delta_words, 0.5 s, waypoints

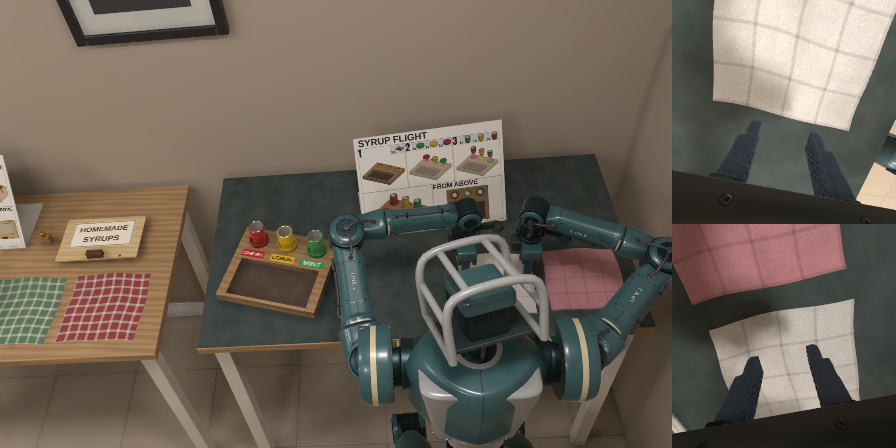R 359 1462 1073, 0 100 -1, -3 -1 -100, 44. L 200 1460 1080, 0 100 0, -3 0 -100, 45. Base. Camera 1547, -7 76 65, 100 10 0

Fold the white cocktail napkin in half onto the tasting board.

R right 10 down 71 tipaway 0 L right 9 down 73 near 1 tipaway 0 B500500500
